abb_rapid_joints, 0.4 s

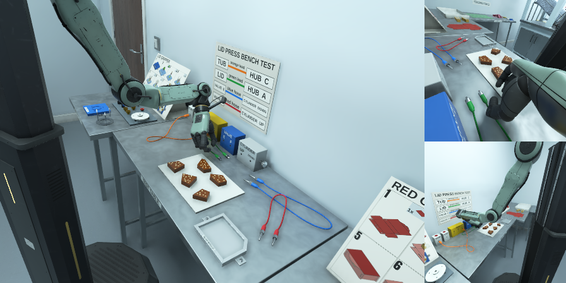R joints 23 20 67 -38 -109 154, 444 -324 41, 5 -42 -91, -99 -11 0, 17, tips 22 31 129, 23 81 131, 8 52 90, -14 48 79. Torso joints 801. Base. Camera -461 -766 641, 79 38 -49, 48 -88 8
MoveAbsJ [22.5,19.9,67.1,-38.5,-108.8,153.8], vmax, fine, tool0;
g_MoveTo 16.9;
Set_thumb [21.8,30.9,128.7];
Set_index [22.8,81.5,130.7];
Set_middle [8.2,52.4,89.6];
Set_ring [-13.8,48.4,79.3];
Set_torso [801.1];
Set_base [0.0,0.0,0.0];

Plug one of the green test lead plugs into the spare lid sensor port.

MoveAbsJ [24.8,22.6,60.6,-37.3,-105.1,153.7], vmax, fine, tool0;
g_MoveTo 17.2;
Set_index [22.7,81.4,130.7];
Set_middle [8.2,52.4,89.7];
Set_ring [-13.8,48.3,78.7];
Set_base [0.1,0.0,0.0];
